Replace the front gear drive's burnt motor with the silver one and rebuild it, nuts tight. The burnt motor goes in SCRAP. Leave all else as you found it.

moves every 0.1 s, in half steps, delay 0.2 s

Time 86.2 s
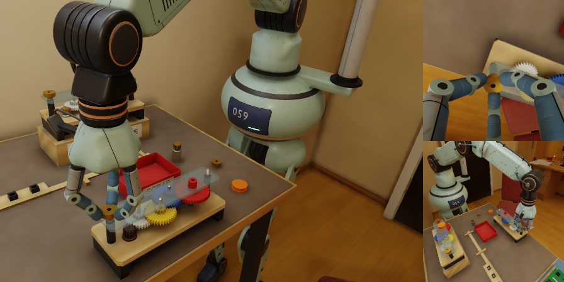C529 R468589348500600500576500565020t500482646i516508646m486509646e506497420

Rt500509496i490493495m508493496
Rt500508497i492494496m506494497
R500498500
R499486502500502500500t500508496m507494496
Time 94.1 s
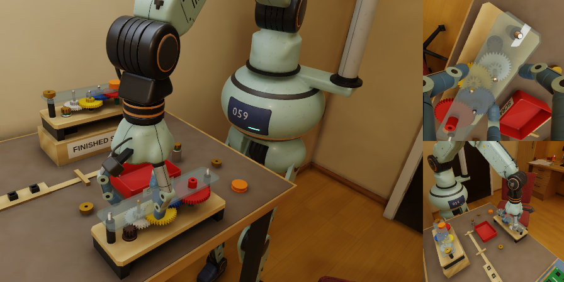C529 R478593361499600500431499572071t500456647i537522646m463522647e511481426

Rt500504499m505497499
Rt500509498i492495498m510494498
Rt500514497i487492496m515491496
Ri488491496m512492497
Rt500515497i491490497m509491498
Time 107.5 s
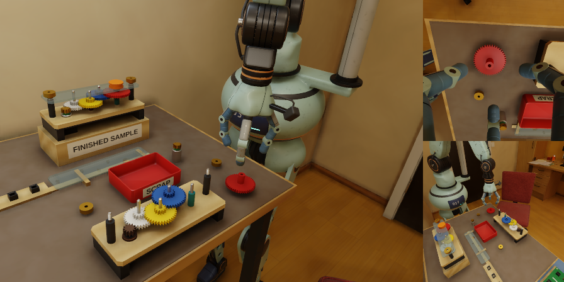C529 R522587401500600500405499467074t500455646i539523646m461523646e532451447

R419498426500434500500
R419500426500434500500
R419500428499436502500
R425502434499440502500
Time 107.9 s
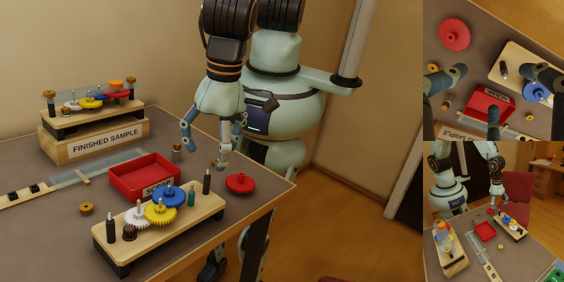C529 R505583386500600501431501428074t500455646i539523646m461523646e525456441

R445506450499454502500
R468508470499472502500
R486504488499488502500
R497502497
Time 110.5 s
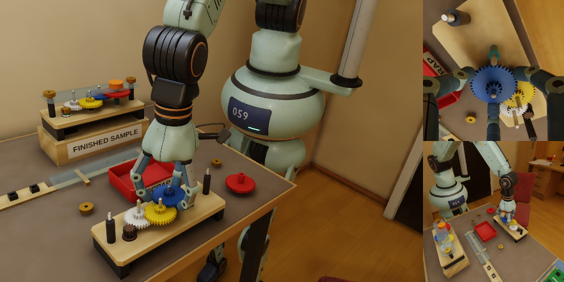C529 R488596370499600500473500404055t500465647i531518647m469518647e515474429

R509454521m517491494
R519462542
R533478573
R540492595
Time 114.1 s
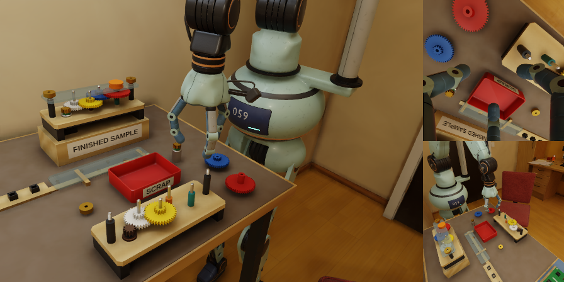C529 R499584395500600501429501429068t500458646i536521647m464521646e523453447

R459500400499546502500
R461502404499544502500
R463502414499540502500
R472506434497530500500
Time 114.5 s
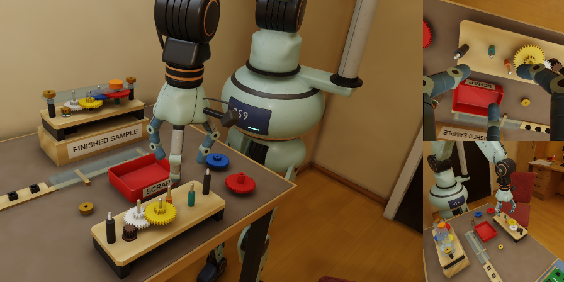C529 R491583373500600501410501457068t500458646i536521647m464521646e518464436

R484508460497518500500
R493506484
R498502496499502502500
hold
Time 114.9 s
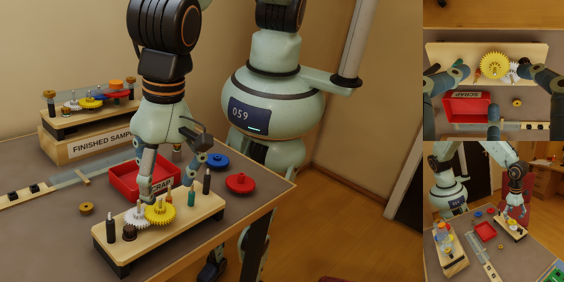C529 R485585361500600501403501476068t500458646i536521647m464521646e515474428

hold
R500516500i499499500
R500534500t500504499i494497499m505497499
R500550500t500503500i498498500m502498500
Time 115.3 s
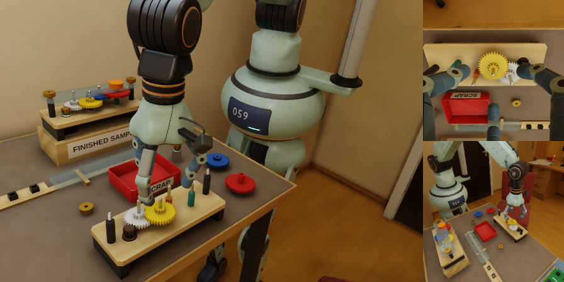C529 R485585361500600500403500477068t500458646i536521647m464521646e515475428

R500558500t500505499i494496498m506496499
R500548500t500499500i501500500m500500501
R500534500t500499501
R500516500t500499501
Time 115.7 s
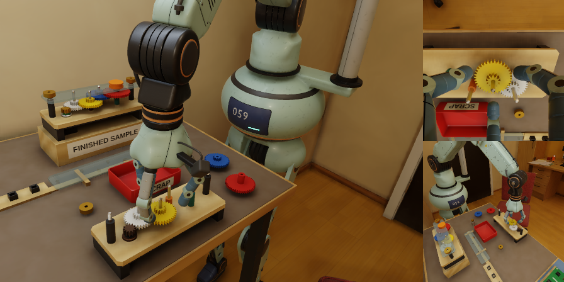C529 R485596361500600501403500476058t500462646i532518646m468518646e514480425

hold
R500500500
hold
Rt500505500i496498500m505497500
hold
Rt500505500m505497500
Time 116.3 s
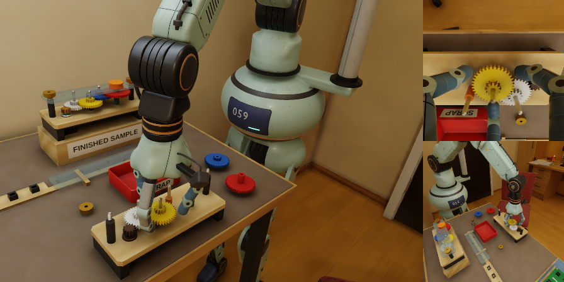C529 R485599361500600500403500476062t500461647i534519646m467519647e513483424

R500500500500498500500t500505500i496498500m505497500
Rt500502500m502499500
Rt500500499i499500501m501500500
R500498500t500506498i495497498m508495497
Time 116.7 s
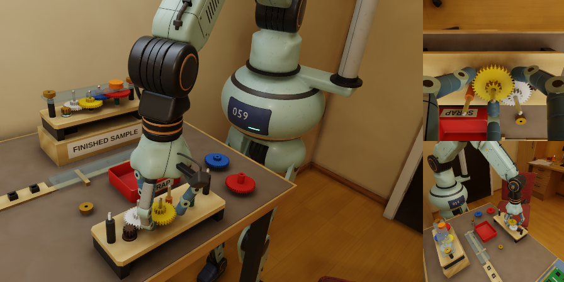C529 R485599361500600500403500476052t500466647i530517646m471517647e513483424

R500486500t500511497i488493496m514492495
R500472500500502500500t500515495i483490493m519489492
R500460500t500514496
R500454500m517490493
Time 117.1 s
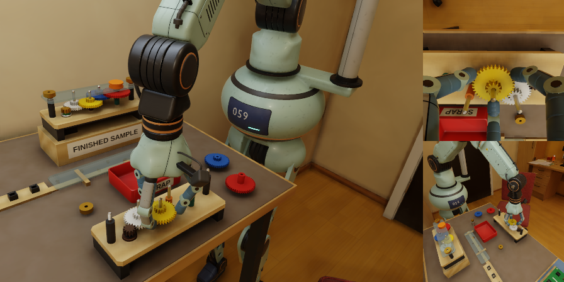C529 R485598361500600500403500476049t500467646i528516646m472516647e513482424

R496448502
R488450505m516490494
R456466518
R423486529
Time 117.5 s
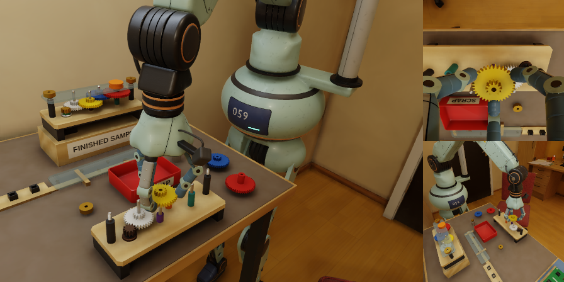C529 R485588361500600500403500476048t500468646i528516646m474516646e515476427

R404500536
R402508538
R404520536
R410534534
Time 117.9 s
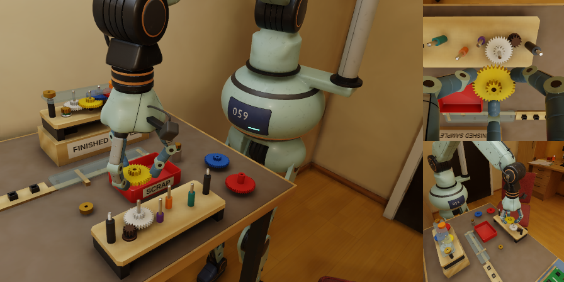C529 R471584366500600500403500476048t500468646i528516646m473516646e508476431

R426548529
R446558520
R471566512
R492566503
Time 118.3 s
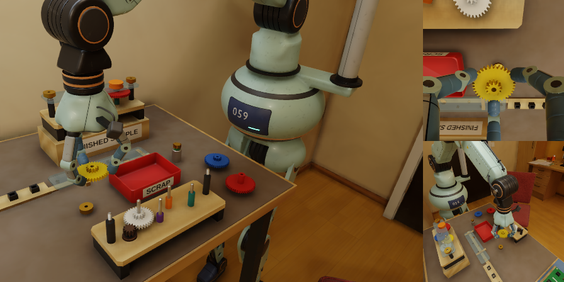C529 R452591374500600500403500476048t500468646i528516646m473516646e498483433

R500564500
R500556500i484490494m515489494
R500540500
R498522499
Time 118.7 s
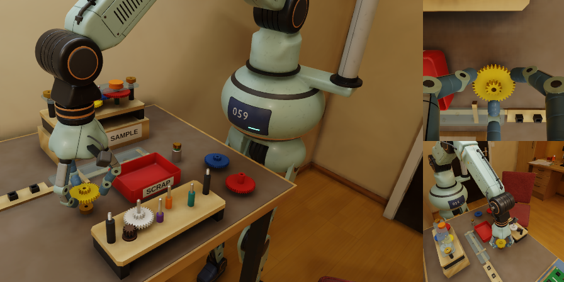C529 R448605375500600500403500476048t500468646i528516646m473516646e494493431

R500510500
hold
hold
Rt500507498i492495497m508495497
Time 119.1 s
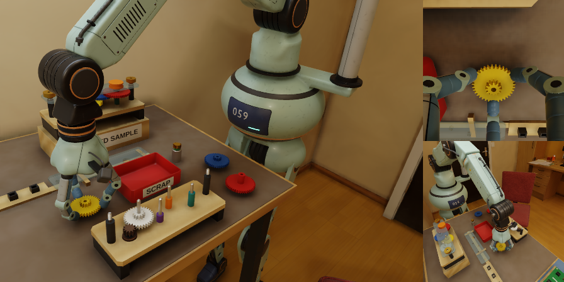C529 R448611375500600500403500476048t500468646i528516646m473515646e493497429

Rt500499500i499500500m501500500
Rt500498500i502501500m498501500
R500498500500498500500t500496500i503502500m497502500
R500486500t500495500i505503500m494503500
R500470500500500500500
R500450500i502501500
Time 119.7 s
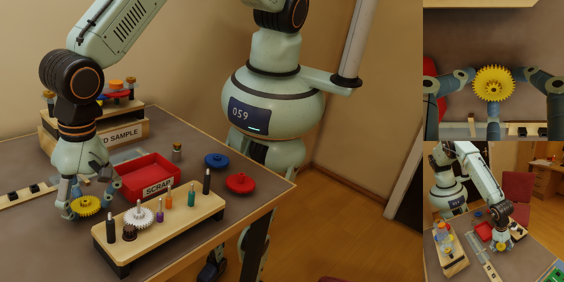C529 R448611375500600500403500476053t500465647i530518646m471517647e493496430

R501434498m499501500
R504426498
R510428495501492498500
R531434482501466498500
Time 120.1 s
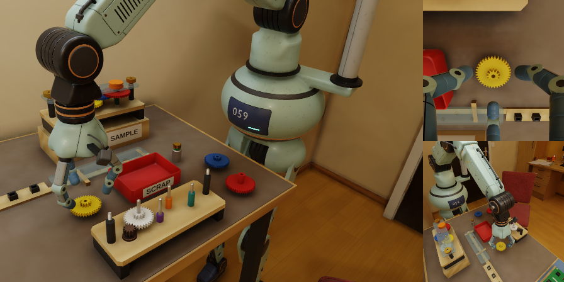C529 R448600375499600500403499476062t500461647i534520646m466519647e494490432

R558444466500438500500
R577464456500420500500
R583480452501412498500
R581490454501414498500
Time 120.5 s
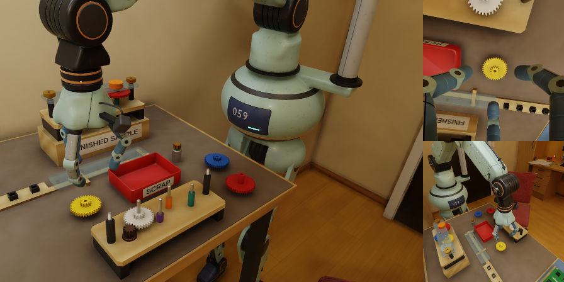C529 R455586371499600500412499453062t500461647i534520646m466519647e500481433

R573498457501422498500
R556506469500442500500
R531510482500466500500
R515506492500484497500
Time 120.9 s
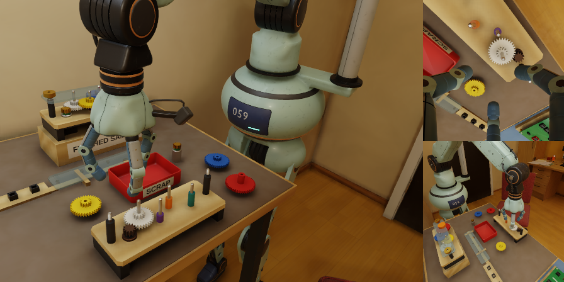C529 R472583361499600500457500410062t500461647i534520646m466519647e509479428

hold
R500500500500500500500
hold
hold
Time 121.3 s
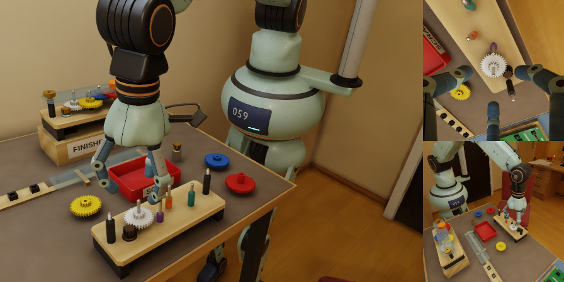C529 R477585359500600500472500404062t500461647i534520646m466519647e511480427

R499512502
R497524500t500504499i495497499m505497499
R498538499t500503500i498498500m502499500
R500548497t500505499i494497499m506496499
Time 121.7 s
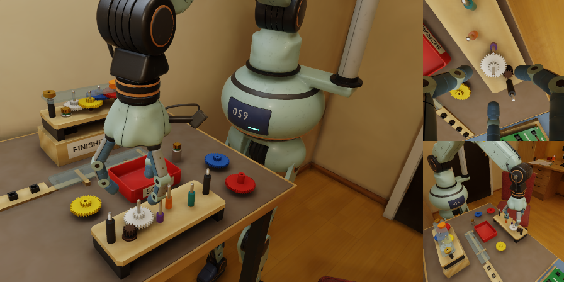C529 R477586359500600500472500404062t500461647i534520646m466519647e511480426

R500552500t500499500i501500500m500500501
R500546500t500499501i501500501
R500534500t500499501i502501501
R500522500m499501500
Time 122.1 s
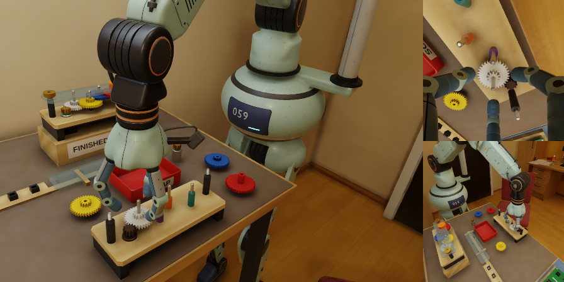C529 R476595359500600501472501404052t500465646i529517646m471517646e510485424

R502512501
hold
R500500500
hold
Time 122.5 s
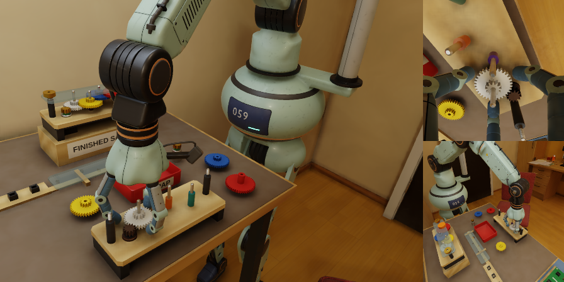C529 R477601359500600501472500404056t500464647i531518647m469518647e509488423

Rt500505500i496498500m505497500
hold
Rt500505500i496498500m505497500
Rt500505500i496498500m505497500
Rt500505500i496498500m505497500
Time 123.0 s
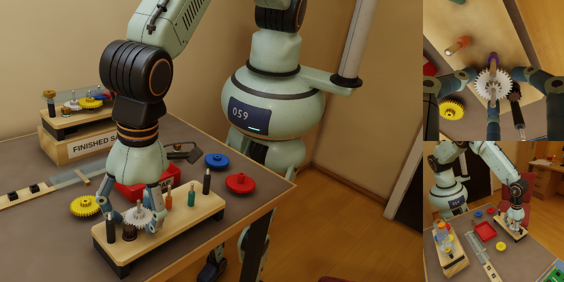C529 R477601359500600500472500404049t500468647i529517647m472516647e509488423

R500500500500498500500t500501500i499500500m501499500
R500498500t500506498i493496498m507496497
R500486500500500500500t500511496i487492495m514492494
R500472500500502500500t500515494i483490492m518489491
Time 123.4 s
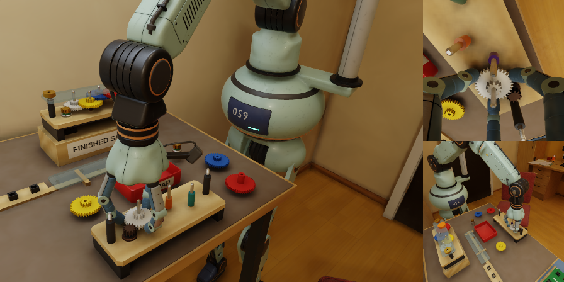C529 R477601359500600500473500404045t500470647i527516647m474515648e509488423

R500460500m517490492
R500452500t500513495
R500448500
R495450503m517492493
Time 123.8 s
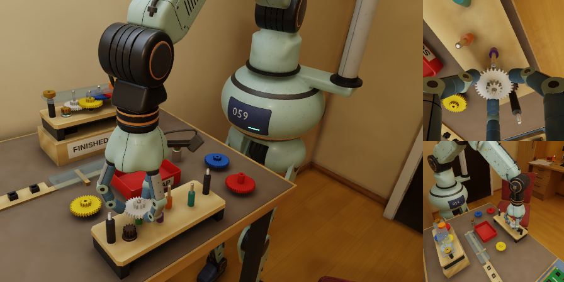C529 R476594359500600500472500404042t500472646i526515646m476514646e510485424

R469460518
R439476535
R419496546
R413514549
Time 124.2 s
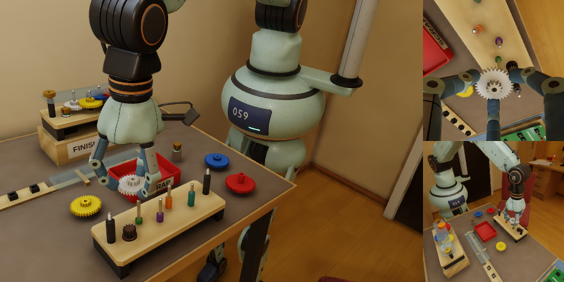C529 R472584361500600500472500404042t500472646i526515646m476514646e510480427

R413532549
R423546544
R448560530
R474566512
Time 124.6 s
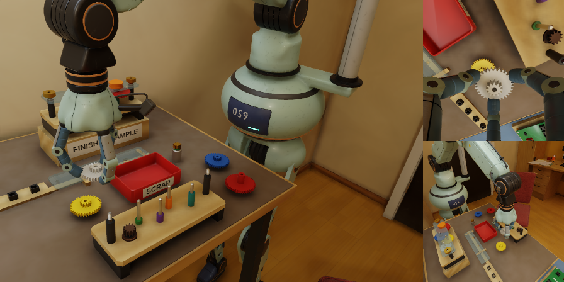C529 R453589372500600500472500404042t500472646i526515646m476514646e500482432

R492566503
R499558502
R500542500
R501524498
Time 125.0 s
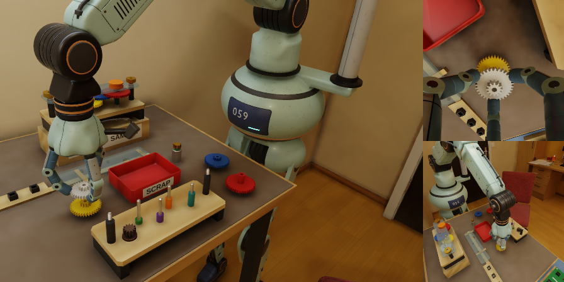C529 R448603375500600501472501404042t500472646i526515646m476514646e494491431

R501510498
hold
hold
Rt500510496i488492495m513494495
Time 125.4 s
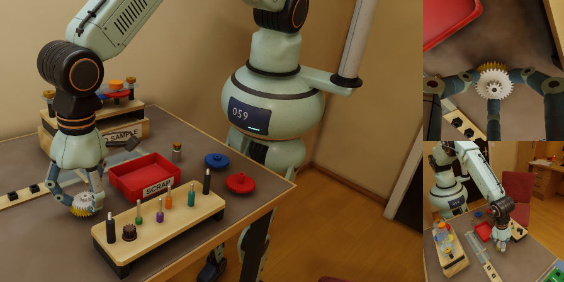C529 R448607375500600501472500404042t500472646i526515646m476514646e493494430

Rt500503499i496497499m504498499
Rt500499500i501500500m499500500
R500498500t500497500i502502500m497501500
R500484500t500495500i504503500m496502500
R500464500t500494500i505503500m494503500
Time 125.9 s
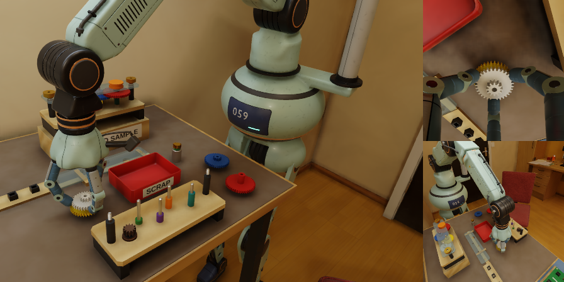C529 R448607375500600500472500404044t500471646i527516646m475515647e493494430

R502440501i502501500
R504426498500504500500t500498500m497501500
R521424481500524500500
R544430461500550500500
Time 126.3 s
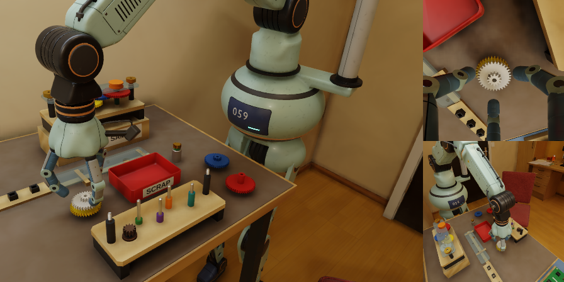C529 R448600375499600500472500404056t500464647i532518646m470518647e495489431

R563448441500572500500
R575470430500586500500
R578488427500592500500
R577496429500590500500
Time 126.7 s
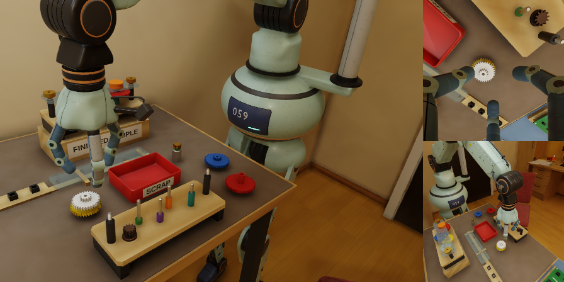C529 R457585367499600500442500419056t500464647i531518646m469518647e501482431

R558504447500568500500
R537508466498544499500
R516504485498520499500
R504502495
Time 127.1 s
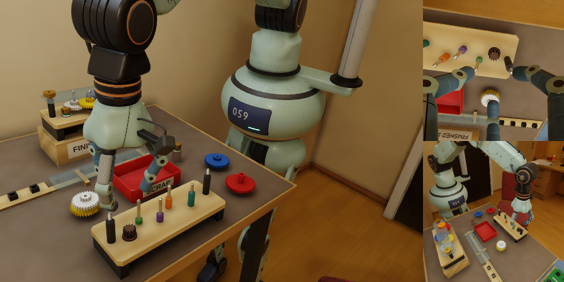C529 R472584353499600501405500467056t500464647i531518646m469518647e509486424

hold
hold
R500512500t500506500i495497500m505497500
R500524500t500512500i490494500m511494500
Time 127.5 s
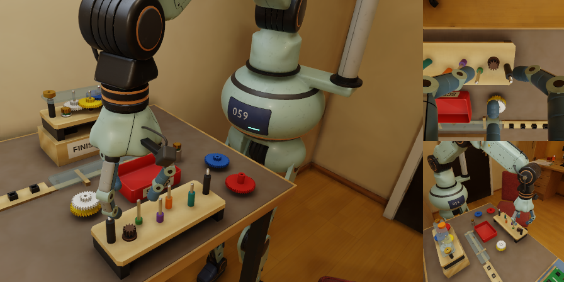C529 R474585351500600500403500476056t500464647i531518646m469518647e510488423

R500540500t500512500i490494500
R500550500t500502499i498499499m503499499
R500552500t500506498i492495497m508496497
R500546500t500502499i498499499m503499499
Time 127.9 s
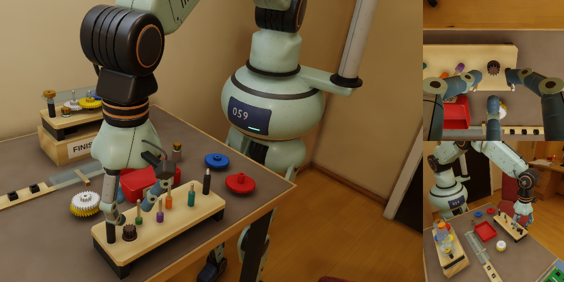C529 R474591351500600500403500476035t500475647i523513647m478513647e509490422

R499538502t500507499i492495498m508495498
R499524502t500509497i489493495m512493495
R500512500t500511496i487492494m513492494
Rt500498501i502502502m498501502
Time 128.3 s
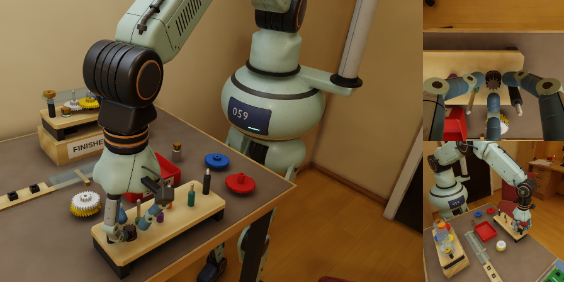C529 R474600351500600500403500476024t500480645i517510644m483510645e508496420

Rt500493504i508505505m491505505
Rt500492504i509505505m490506505
Rt500496501i505503502m495503502
Rt500506500i496498500m504498500
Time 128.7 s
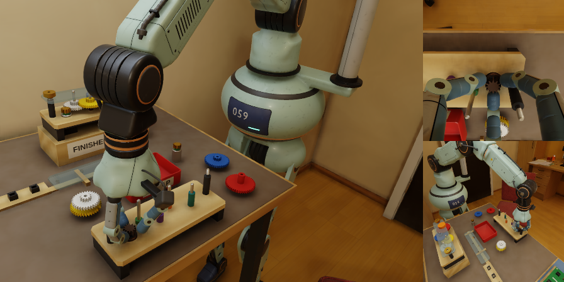C529 R474601351500600500403500476025t500479646i517510646m483510646e508496419

Rt500507499
Rm506497500
Rt500505500i495497500m505497500
Rt500505500i496497500m505497500
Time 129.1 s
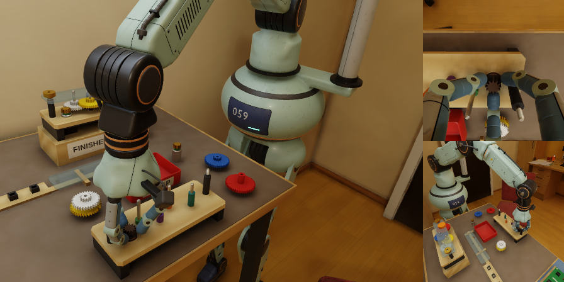C529 R474601351500600500403500476021t500483647i516510647m484509647e508496419

Rt500505500i496497500m505497499
R500496500t500502499i497498499
R500482500t500508496i489494494m511493494
R500464500t500514492i482490488m518489488
